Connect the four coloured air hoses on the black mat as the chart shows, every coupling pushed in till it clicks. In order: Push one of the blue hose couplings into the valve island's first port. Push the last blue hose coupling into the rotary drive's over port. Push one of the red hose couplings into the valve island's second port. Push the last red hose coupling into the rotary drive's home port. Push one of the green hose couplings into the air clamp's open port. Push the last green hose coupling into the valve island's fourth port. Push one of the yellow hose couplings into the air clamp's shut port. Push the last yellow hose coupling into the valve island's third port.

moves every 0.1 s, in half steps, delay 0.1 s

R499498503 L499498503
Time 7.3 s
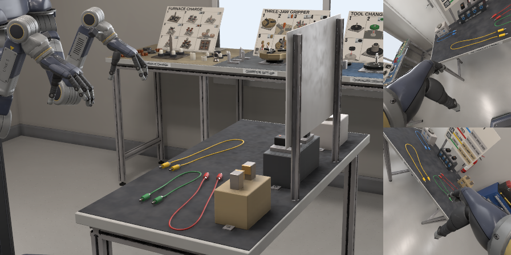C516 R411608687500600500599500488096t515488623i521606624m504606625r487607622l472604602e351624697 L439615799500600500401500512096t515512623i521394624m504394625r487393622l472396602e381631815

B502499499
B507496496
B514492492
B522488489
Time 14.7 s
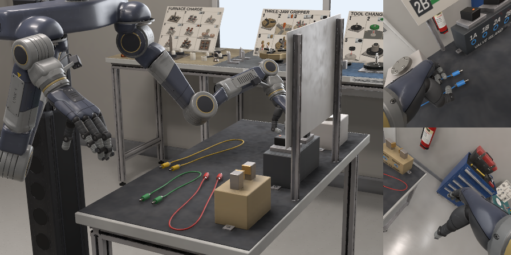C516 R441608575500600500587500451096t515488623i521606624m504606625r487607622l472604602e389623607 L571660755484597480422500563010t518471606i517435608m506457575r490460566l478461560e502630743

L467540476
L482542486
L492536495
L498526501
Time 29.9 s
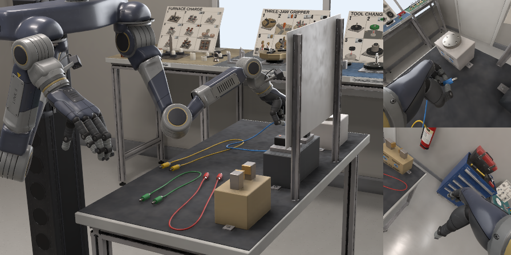C516 R441608575500600500587500451096t515488623i521606624m504606625r487607622l472604602e389623607 L573651755512595472426490434001t518466606i518443607m506456563r490459557l479460552e484634720

L513504551490466506500r500498499
L513514551490466506500
L516524547490468506500
L529536530495476508500
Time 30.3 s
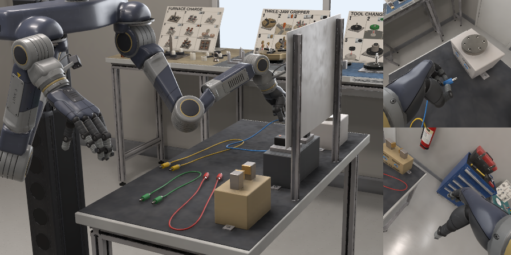C516 R441608575500600500587500451096t515488623i521606624m504606625r487607622l472604602e389623607 L576653766515593467445480419002t518466606i518442608m506455562r490457556l478459551e493629721

L540542510500484511500
L542532492502492510500t502491496i502509495
L535516485502498506500t501489495i502511494
L519506488t501490495i502510494
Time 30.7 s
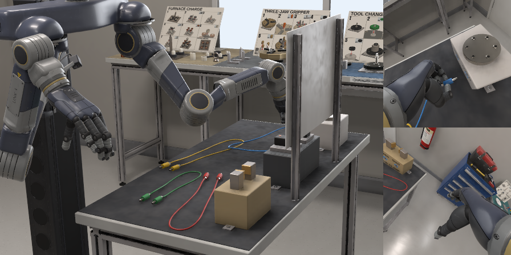C516 R441608575500600500587500451096t515488623i521606624m504606625r487607622l472604602e389623607 L585660767511594467456475414001t518466606i519443608m506455562r490457556l478459551e500625724

L505500496502502499500t501493497i501507496l500499500
hold
L496498501500500500500
hold
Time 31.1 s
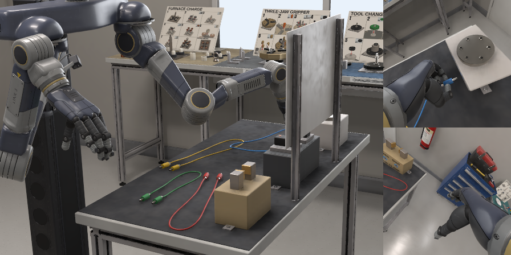C516 R441608575500600500587500451096t515488623i521606624m504606625r487607622l472604602e389623607 L586660766511594468455476414002t518466606i518443608m506455562r490457555l478458551e501624724

L501500502
L506500498500498500500
L509502495
L510500494500498500500
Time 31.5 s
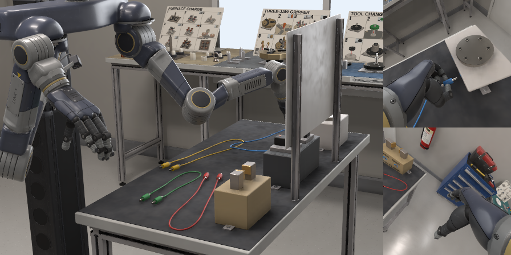C516 R441608575500600500587500451096t515488623i521606624m504606625r487607622l472604602e389623607 L587661765511594468456476413002t518466606i518443608m506455562r490457555l478458551e501623724

L511500496
L509498496
L507498497
L504498499
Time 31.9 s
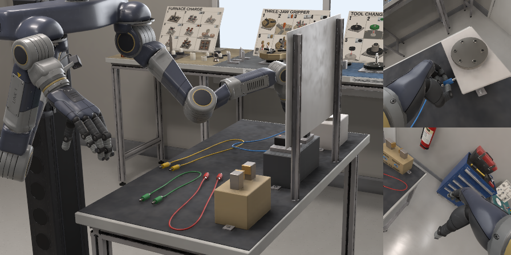C516 R441608575500600500587500451096t515488623i521606624m504606625r487607622l472604602e389623607 L589661764511594469457476413002t518466606i518443608m506455562r490457555l478458551e502622724

hold
L500500500
L500500500
hold
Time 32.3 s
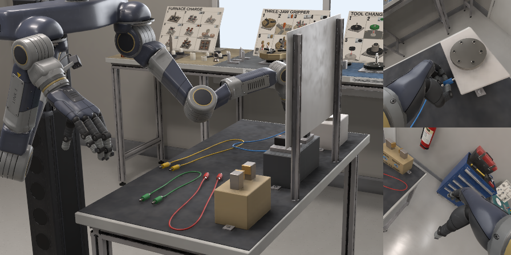C516 R441608575500600500587500451096t515488623i521606624m504606625r487607622l472604602e389623607 L590661764511594469457476413002t518466606i518443608m506455562r490457555l478458551e503622724

hold
L502500499
L507500495
L510498494t501492496i502508495
L514498492t501490495i502510494
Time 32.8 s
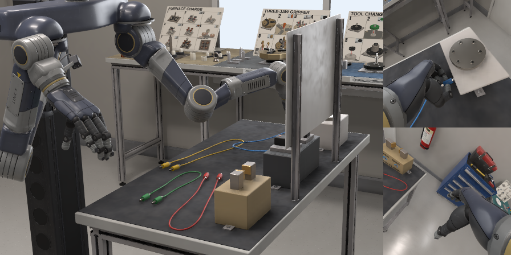C516 R441608575500600500587500451096t515488623i521606624m504606625r487607622l472604602e389623607 L590661763511594469457476413002t517466606i518443608m506455562r490457555l478458551e503622724

L516500492t502489494i503512493
L517500489t503487493i503513492
L517498487t503486492i502514491
L517498487t504485492i500515490
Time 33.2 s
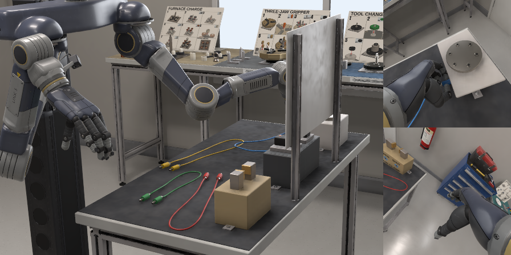C516 R441607576500600500587500451096t515488623i521606624m504606625r487607622l472604602e389623607 L592661763511594469457476413001t515465605i521443607m506455562r490457555l478458551e504621725

L515500488
hold
hold
L500500496
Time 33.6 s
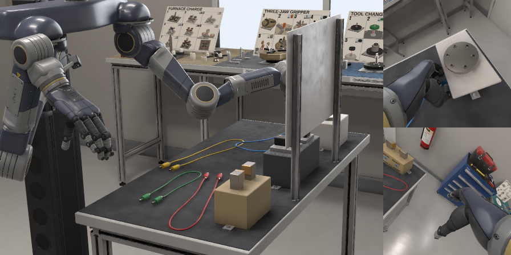C516 R441608576500600500587500451096t515488623i521606624m504606625r487607622l472604602e389623607 L593661762511594469457476413000t514464605i520443607m506455562r490457555l478458551e505620725

L494500500
L490500502
L488498502
L490498502
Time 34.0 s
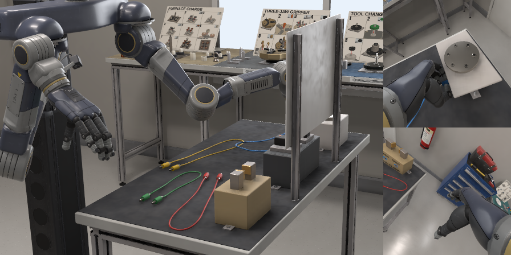C516 R441608575500600500587500451096t515488623i521606624m504606625r487607622l472604602e389623607 L593661762511594469457476413001t515465605i520443607m506455562r490457555l478458551e504621725

hold
hold
hold
hold
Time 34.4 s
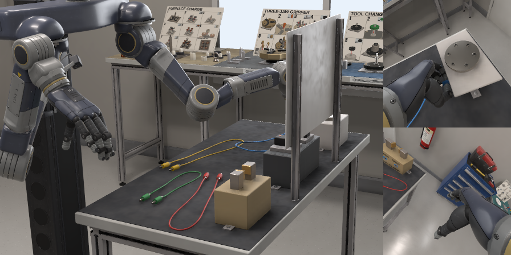C516 R441608575500600500587500451096t515488623i521606624m504606625r487607622l472604602e389623607 L593661762511594469457476413001t517465605i520443607m506455562r490457555l478458551e504621725

Ri499500500m500493500r500499500
Ri497500500m500467494r500480501l501492504
Ri495500500m501444473r501448487l503463506
Ri495500500m502448456r502437457l507439486
Rm501471460r502456447l507444457
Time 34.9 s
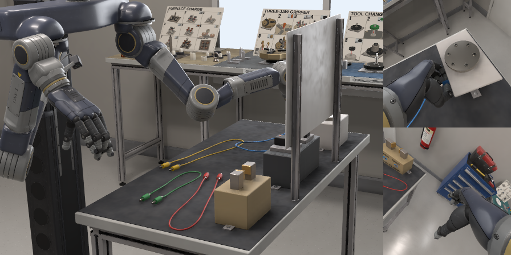C516 R441608575500600500587500451086t515488623i518605624m505573619r488584622l473593607e389623607 L593661762511594469457476413001t517465605i520443607m506455562r490457555l478458551e504621725

Rm501491478r502484459l505472452
Rm501498493r501498486l501496471
Rm501499494r500500498l500501493
Rm500500495r500500498l500500498
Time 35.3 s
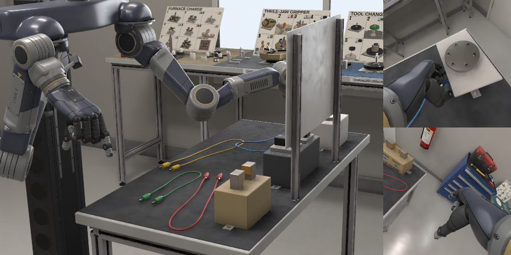C516 R441608576500600500587500451072t515488623i515605624m506544579r490540569l479539562e389623607 L593661762511594469456476413001t517465605i520443607m506455562r490457555l478458551e504621725

R492508501502500499500t500506502i500488502r500501496l500500498 Lt501491495i501510494
R484532502505498496500t500512501i500483498e470518522 L494500502t500498499i500502499
R475558501509494495500t500511501i500484497e445528540 L496500501t500501500i500499500
R467574502510494494500t500511499i500488488e436532552 Lt500503500i499498500
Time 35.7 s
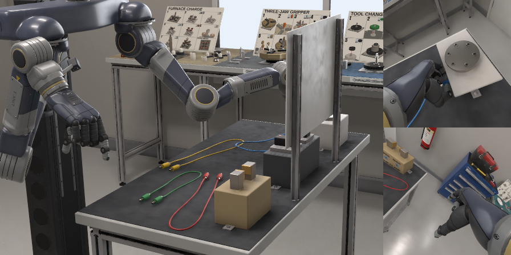C516 R440611576501600502587500451061t515493624i515594625m506544574r490540566l479539560e386625610 L593661762511594469457476413001t517465605i520442607m506455562r490457555l478458551e504621725

R465582503514494492500t500509495i501488484e456538560 Lt500504500i500497500
R465584503514492492500t500511489i501489487e481542563 L498498501t500506502i499495500m500500502r500501501l500501501
R467584502514492492500t500512484i501490494e497540559 L497488503t500503501i499495500m500501506r500501502l501502504
R467586502515494494500t500511486i501491499e501536553 L490464508499502498500i498497500m500501509r500502506l500501503
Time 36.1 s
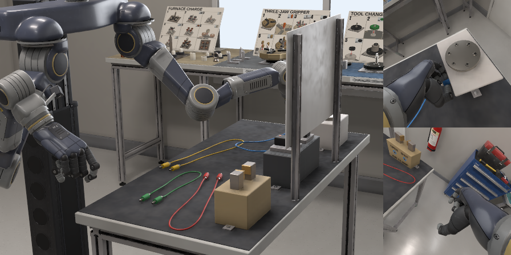C516 R433628576506599512590500456038t516508620i516577609m506544574r490540566l479539560e377634622 L592661762511594469457476413007t517469606i520438608m506455563r490457556l478458551e504621725

R467580502513494495500t501511492i501495500e508530544 L476446516499508496500t501500500m500501507r500501504l501502505
R471566503511494496500t501510497i501495500e513522534 L454448526498518490500m500500506r500502507l500500503
R478546504507496497500t501510499i500498500 L436460529499528487500r500501505l500500503
R488522502504498499500t500501499i500496499m500500499r500500499l500500499 L433468515502532489500l500500502
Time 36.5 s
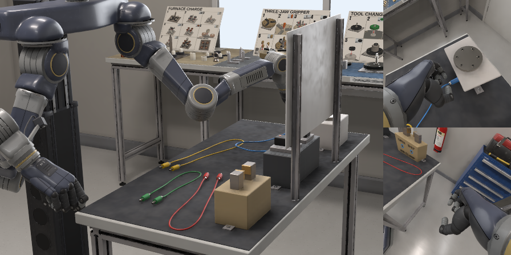C516 R427646577509597523592500461020t516521607i517569608m506544574r490540566l479539560e378640632 L587651765512594467450477416010t517471606i518435608m506457572r490459561l478460556e502621723

R496504501t500496500i500498500m501500500r500499500l501500500 L437472496503534490500m500500501r500500502
Rt501500500i500498500m500500501r500500501l501500500 L443476481502536495500l501501502
Rm500500501r500500501l500500501 L448478471503536497500
Rt500504500i500499500 L450478465506536498500
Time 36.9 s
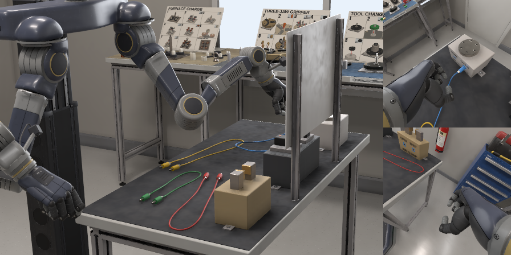C516 R425649577510596524592500461018t517522606i517566608m507544574r490540566l479539560e379641634 L573645765511593466429483432010t517471607i518435608m506457574r490460566l478460558e495628722

Rt500503500i500498500 L448478466506536498500
Rt500507498i501492497m500500498r500500498l500500498 L448480466503536497500
Rt500501500i500499500m500500499r500500499l500500499 L450484464503534497500e474514495
Rt500501500i500502500 L449486462503534497500e472514494
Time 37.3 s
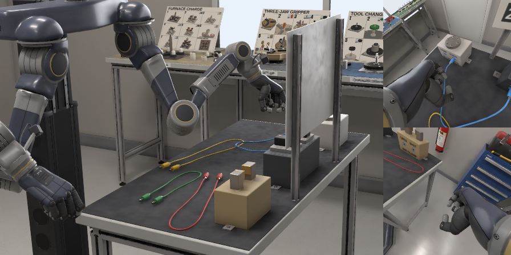C516 R425649577510597524592501461011t517528606i518563607m506543574r490540566l479539560e379641634 L562640757504595468413488453010t517471607i518435608m506457574r490460566l479461559e488633722

Rm500500501r500500501 L449484462503536497500e474514499
L448484464503536497500e475514503
L448484464502536495500e475514503
L447482467502534495500e477512502
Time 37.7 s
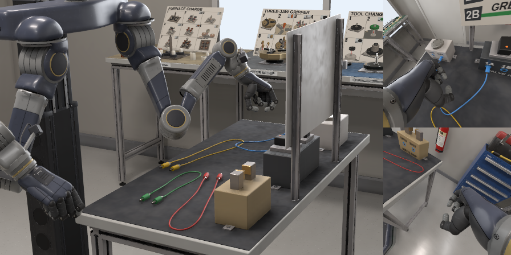C516 R425649577510597524592501461011t517529606i518565608m506543574r490540566l478539559e379641634 L551637749499596471403492477010t517471607i518435608m506457574r490460566l479461559e482636722

L447482467502534495500e482510503
L450482464500536496500
L455484466500534496500
L464482473500528494500e496486474
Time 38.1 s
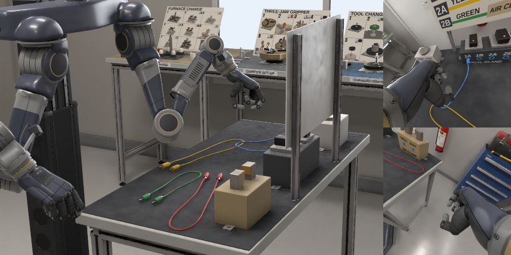C516 R425649577510597524592501461011t517529606i518565608m506543574r490540566l478539559e379641634 L539633741497596474400497503010t517471607i518435608m506457574r490460566l479461559e477639722

L469488480500522496500e502450422
L480496488500512500500e503452430
L492500495
hold
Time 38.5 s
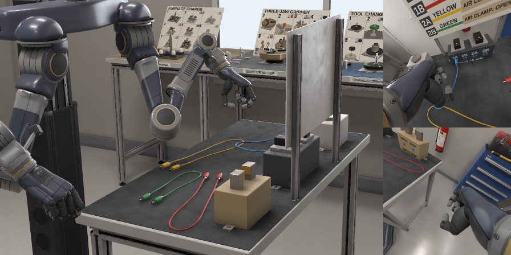C516 R425649577510597524592501461011t517529606i518565608m506543574r490540566l478539559e379641634 L532631736496597475402501520010t517471607i518435608m506457574r490460566l479461559e476632712

hold
hold
hold
R497498503
